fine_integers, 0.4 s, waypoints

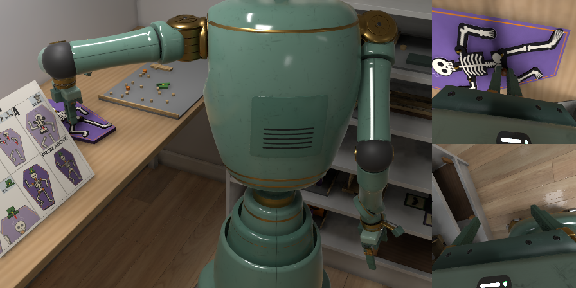R -29 -339 468, 0 -29 -96, -84 52 -16, 110. L 234 616 818, 0 0 -100, -81 -59 0, 13. Base. Camera -1148 197 1648, 83 -2 -56, -3 -100 0
-2926,-33927,46841,14212,-26109,3915,11000,23360,61588,81766,28029,-14167,-37,1274,0,0,0

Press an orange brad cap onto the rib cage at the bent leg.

-2924,-33945,46821,14214,-26111,3908,11000,23358,61548,81754,28026,-14167,-31,2774,-24,0,0
